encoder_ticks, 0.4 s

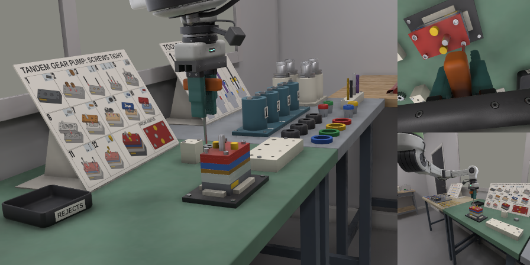R joints -26 81 91 109 -81 -92 -51, 690 -202 1010, 0 0 -100, 52 85 0, 21. Torso joints 482. Base. Camera 612 724 1169, 10 -97 -21, -99 -8 -6
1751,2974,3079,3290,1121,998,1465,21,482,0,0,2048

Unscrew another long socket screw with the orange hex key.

1751,2998,3100,3291,1103,1028,2078,0,482,0,0,2048
